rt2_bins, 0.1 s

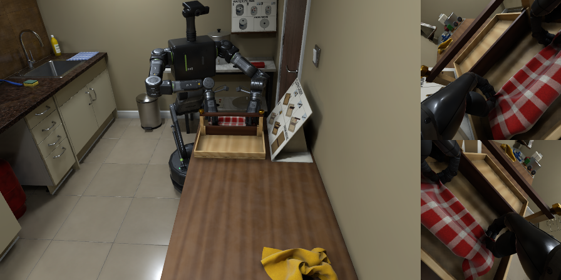R 503 -27 25, -7 1 -100, 98 -20 -7, 2, tips 16 42 121, 23 60 124, 6 59 123, -10 40 62, -21 39 56. L 599 156 24, -5 4 -100, -79 61 7, 0, tips 16 -44 120, 23 -60 124, 6 -59 123, -10 -41 57, -22 -41 52. Base. Camera 1888 -481 833, -81 25 -54, 32 95 -4

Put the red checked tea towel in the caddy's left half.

0 127 128 128 128 128 128 255 128 128 128 128 128 128 128 128 128 128 128 128 128 128 128 127 129 128 128 129 128 255 128 127 128 128 129 128 128 129 128 128 127 127 128 128 128 128 128 128
